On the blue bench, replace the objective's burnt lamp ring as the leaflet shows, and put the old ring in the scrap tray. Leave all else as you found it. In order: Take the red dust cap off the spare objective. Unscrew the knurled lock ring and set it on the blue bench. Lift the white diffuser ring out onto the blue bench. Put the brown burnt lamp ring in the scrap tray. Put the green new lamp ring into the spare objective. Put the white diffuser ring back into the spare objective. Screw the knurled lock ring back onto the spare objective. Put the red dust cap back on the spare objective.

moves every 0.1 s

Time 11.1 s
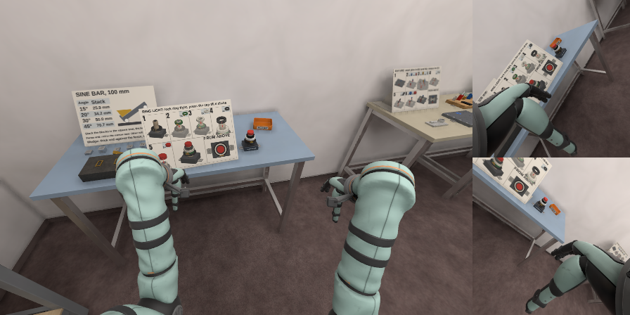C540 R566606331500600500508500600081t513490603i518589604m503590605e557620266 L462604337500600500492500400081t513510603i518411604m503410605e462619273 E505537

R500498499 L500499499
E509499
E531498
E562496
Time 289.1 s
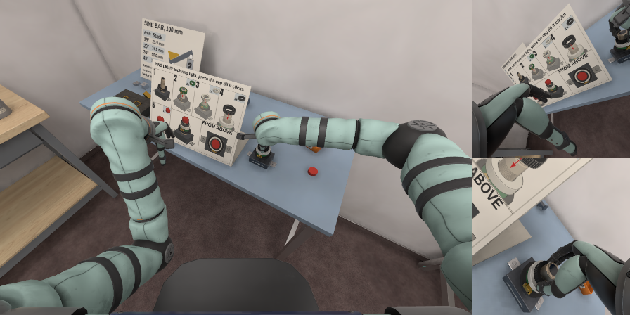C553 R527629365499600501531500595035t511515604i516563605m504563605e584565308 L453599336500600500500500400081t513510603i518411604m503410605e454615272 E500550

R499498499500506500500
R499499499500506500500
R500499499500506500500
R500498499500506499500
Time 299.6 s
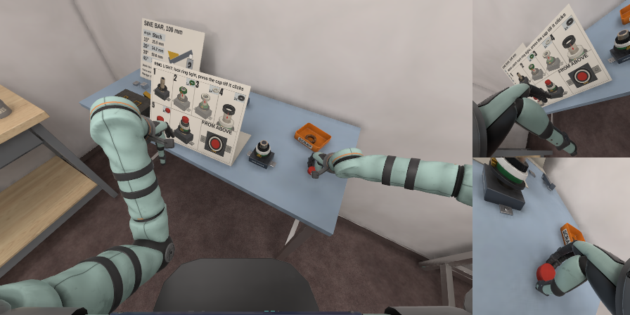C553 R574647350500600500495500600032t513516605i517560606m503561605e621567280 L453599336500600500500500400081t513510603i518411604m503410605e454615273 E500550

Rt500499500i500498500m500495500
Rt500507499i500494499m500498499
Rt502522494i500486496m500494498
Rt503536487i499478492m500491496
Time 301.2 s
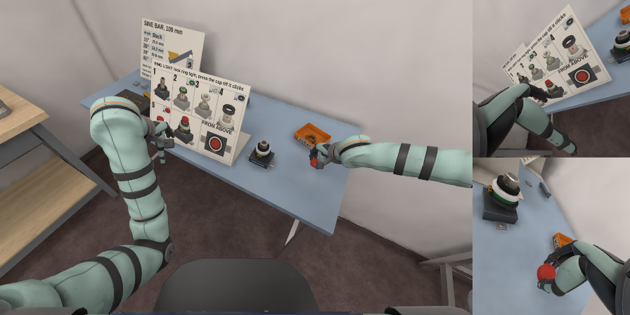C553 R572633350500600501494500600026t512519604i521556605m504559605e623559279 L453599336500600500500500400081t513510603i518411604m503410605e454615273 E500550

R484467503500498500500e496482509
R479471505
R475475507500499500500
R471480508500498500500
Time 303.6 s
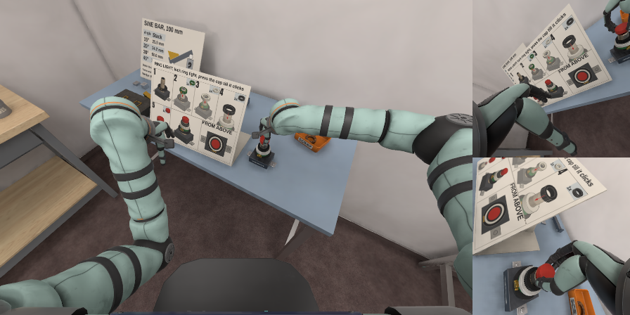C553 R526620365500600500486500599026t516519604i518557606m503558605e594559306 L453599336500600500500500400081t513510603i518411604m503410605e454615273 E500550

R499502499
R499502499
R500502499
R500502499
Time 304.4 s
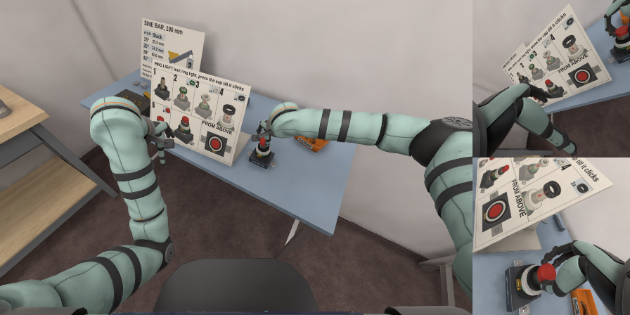C553 R526623365500600501485499599022t506521603i528551604m504560606e593561306 L453599336500600500500500400081t513510603i518411604m503410605e454615273 E500550

R500502499t510535485i490479490m501483493
R500502499t514535485i489480490
R500502499
R501503500t515536484i494478489
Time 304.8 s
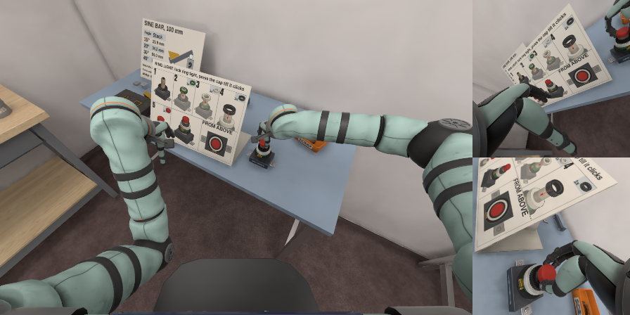C553 R526624365500600500485500599024t508520604i522554605m504560606e593562306 L453599336500600500500500400081t513510603i518411604m503410605e454615273 E500550

R501502500
R501501499
R500501499t510537483m500485494
R499502499
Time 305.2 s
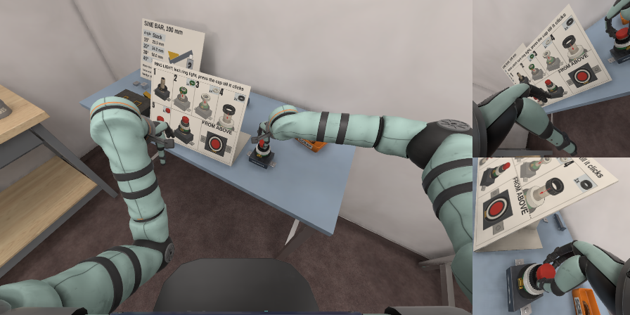C553 R526624365500600501485499599025t513519604i522555605m504558605e593562306 L453599336500600500500500400081t513510603i518411604m503410605e454615273 E500550

hold
R500503499
Ri495475488
R500504499
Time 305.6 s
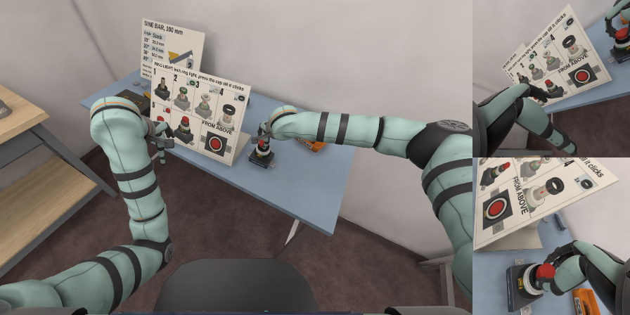C552 R526625365500600501485499599025t516519604i520556605m503557604e593563306 L453599336500600500500500400081t513510603i518411604m503410605e454615273 E500550

hold
R499504499
R500505499i498476489m501487495
R501505499
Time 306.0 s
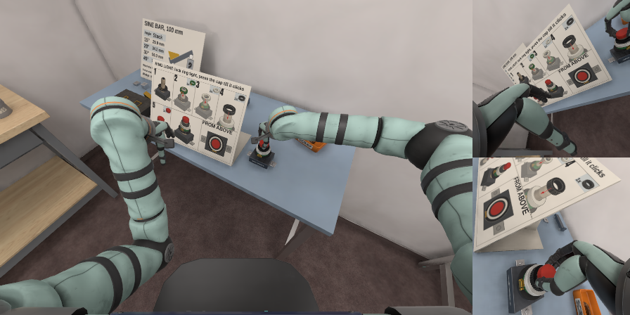C552 R526625366500600501485499599025t516519604i516556605m504557604e593563306 L453599337500600500500500400081t513510603i518411604m503410605e454615273 E500550

R501505499t504537484i499478491
R502505499i502479492
hold
hold
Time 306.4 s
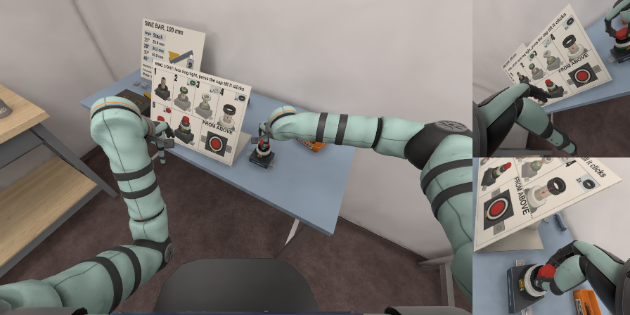C552 R526625366500600501485499599025t517519604i516556605m504557604e593563306 L453599337500600500500500400081t513510603i518411604m503410605e454615273 E500550

hold
R501504498t500537484i500477491m501488496
R501503498
R501501499
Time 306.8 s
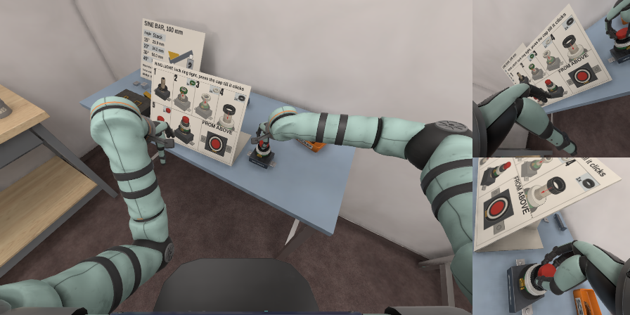C552 R526625365500600501485499599022t518520604i525551604m504558605e593563306 L453599337500600500500500400081t513510603i518411604m503410605e454615273 E500550

R501500500i492479489m500486495
R501499500
hold
R504498500i497481491m501485494
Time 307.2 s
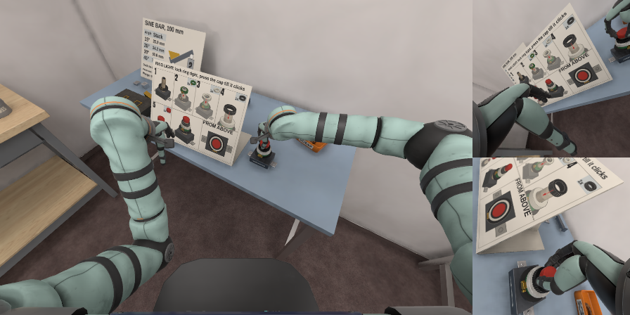C553 R525625365500600500485500599015t519526603i516550604m504557605e593563306 L453599336500600500500500400081t513510603i518411604m503410605e455615273 E500550

Rt501534484m500487495
R509497498t496521489
Rt496509495i503482492m499488496
Rt496507497i503482493
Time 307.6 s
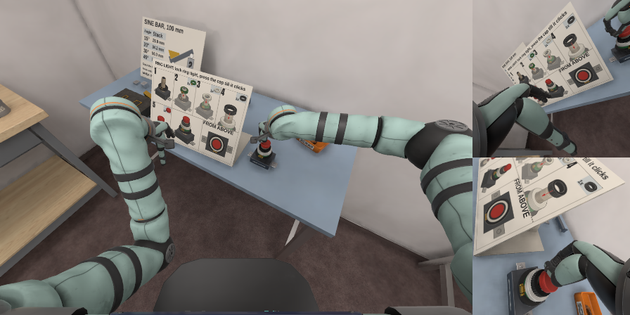C553 R525625365500600500485499599000t521547595i515548603m503552604e594563304 L453599335500600500500500400081t513510603i518411604m503410605e456615271 E500550

hold
Rt495507496i502481491
Rm501488495
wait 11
R507499495
R506499496
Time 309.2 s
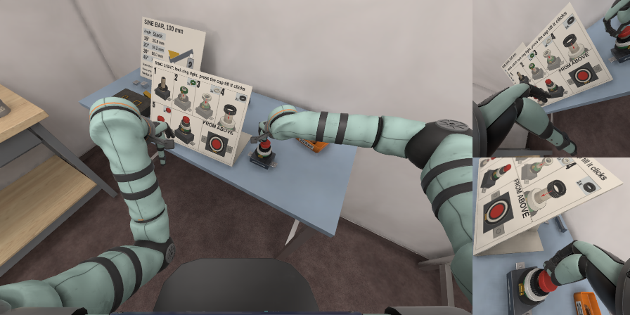C553 R526625365500600501485499599000t522547596i516548604m503553605e594563304 L453599335500600500500500400081t513510603i518411604m503410605e456615271 E500550

R504499498
R501499499t495510495i500478490m501486495
R500498499t495510494
R501498499t495511494m501487495
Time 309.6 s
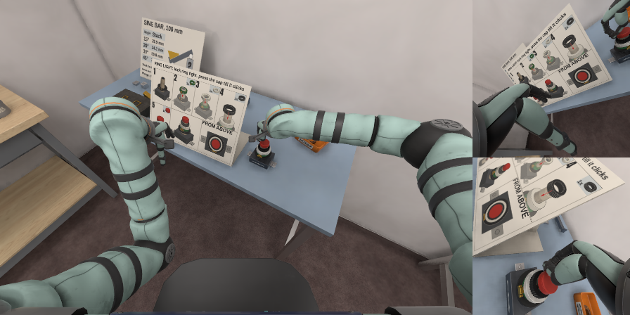C553 R524625366500600501485499599000t524546597i517545604m504549605e591563306 L453599336500600500500500400081t513510603i518411604m503410605e455615272 E500550

Rt494513492i499479489m500487494
Rt494514492
R500498498t493511494i499482491m499489495
Rt492504498i499488495m500492497
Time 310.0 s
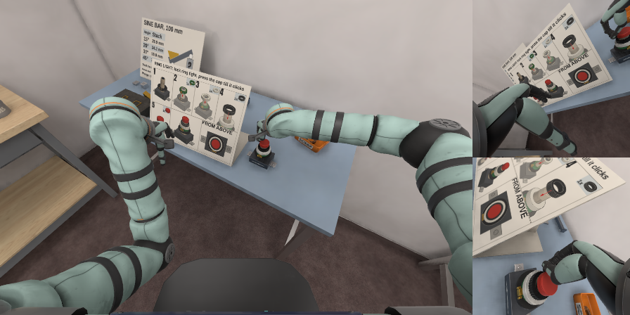C553 R524625367500600501485499599000t524546597i517543604m504547604e591563306 L453599336500600500500500400081t513510603i518411604m503410605e454615272 E500550

Rt491497501i499493498m500495498
Rt491490504i500498501m500498500
Rt492486504i502501502m500499500
hold
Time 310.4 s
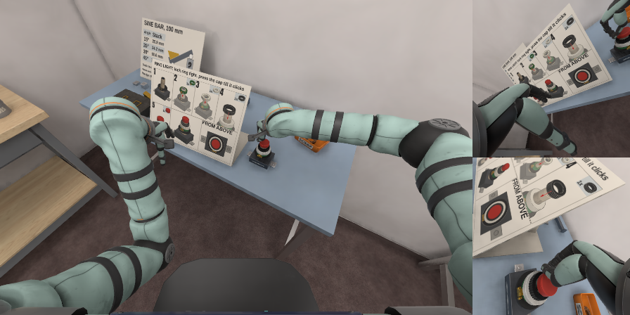C553 R524624367500600501485499599000t522541599i515544606m503548606e591563306 L453599336500600500500500400081t513510603i518411604m503410605e454615272 E500550

Rt494488503i501502500m500499499
R502499498t493481504i501511501m500508500
R503497497t493472504i500522501m500514500
R504496496t493470504i501524501m500518500
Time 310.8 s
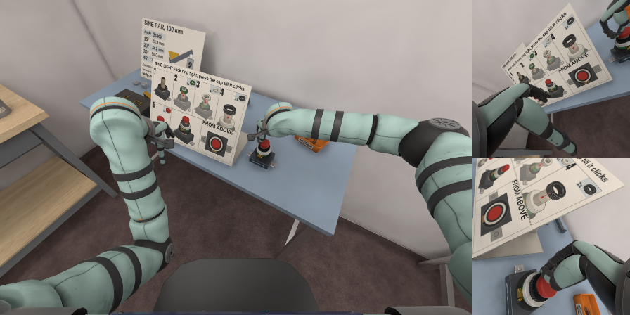C553 R524624367500600501485500599009t521533600i516554607m503554605e591562306 L453599336500600500500500400081t513510603i518411604m503410605e455615272 E500550

R505496496t491470503i501517499m500517499
R505496497t490478501m500511500
R504495497t494489500
R502494498t499500500
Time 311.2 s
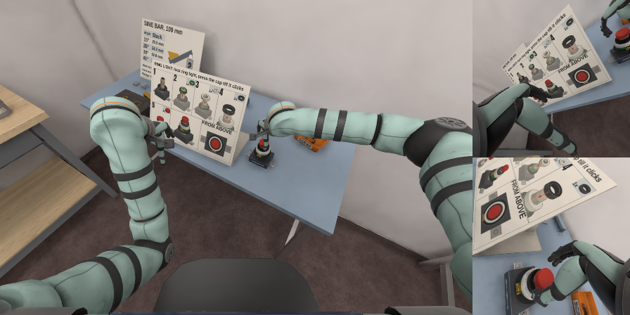C553 R525623366500600501486499599056t512502603i517571606m503570605e592562306 L453599336500600500500500400081t513510603i518411604m503410605e454615273 E500550

R500494498t501506501i501500499
R500494497
R501494497
R503494497
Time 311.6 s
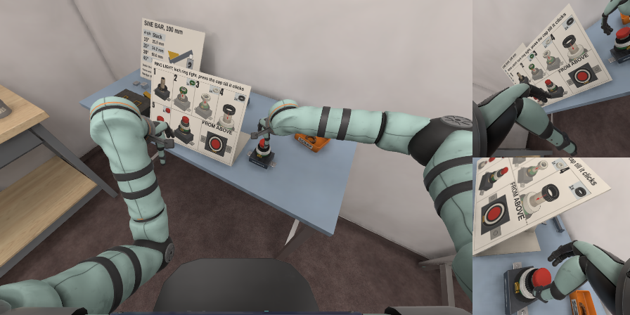C553 R526621365500600501485499599051t512507604i518571605m503571606e593560306 L453599336500600500500500400081t513510603i518411604m503410605e454615273 E500550

R503494497
R502494497
R501495497
R501495497
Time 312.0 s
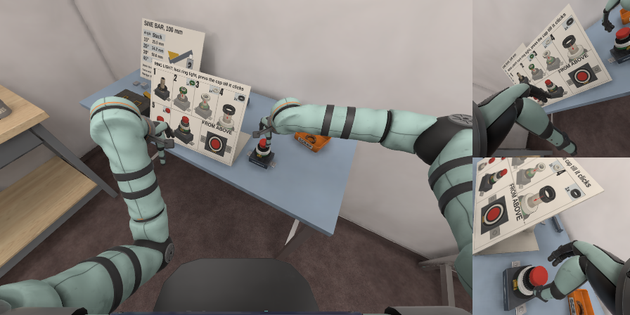C553 R527619365500600501485499599051t512508604i518571605m503571606e594559305 L453599336500600500500500400081t513510603i518411604m503410605e454615273 E500550

R501495498
R500496498
hold
R500498499
hold
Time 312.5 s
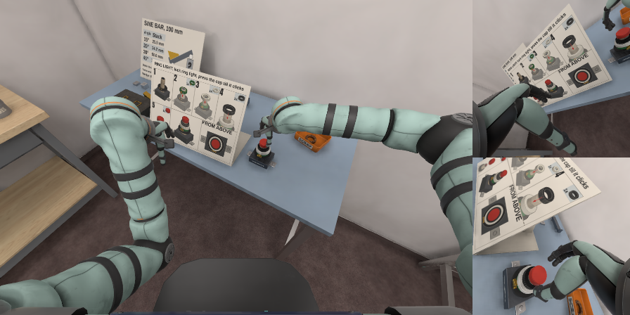C553 R527618364500600501485500599051t512508604i518571605m503571606e595559305 L453599336500600500500500400081t513510603i518411604m503410605e454615273 E500550

hold
hold
hold
R500499498
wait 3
R500500499t500502500i500499500m500499499
R500501499t501511500i499493500m500496499
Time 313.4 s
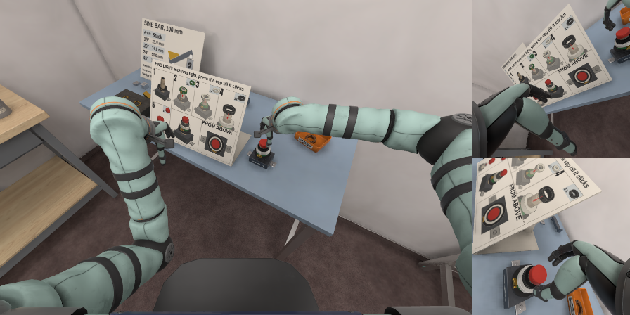C553 R527618364500600501485499599049t513508604i518570605m503570605e595559305 L453599336500600500500500400081t513510603i518411604m503410605e454615273 E500550

R499502499t500503500i500497500m500498500
R498504500500501500500t501512499i499492500m500496500
R499506500t500497500i500502500m500500501
R500506500i500502500
